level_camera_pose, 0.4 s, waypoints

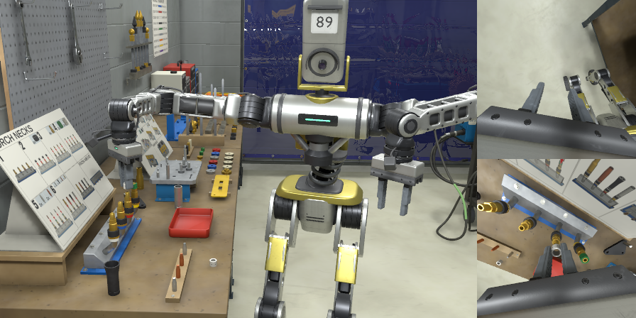R -310 447 1235, 0 100 0, -65 0 76, 18. L 380 436 1054, 0 100 0, -72 0 69, 47. Base. Camera 618, 0 29 96, 100 -1 0
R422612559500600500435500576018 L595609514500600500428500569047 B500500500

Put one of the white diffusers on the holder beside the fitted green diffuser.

R423613558500600500435500576009
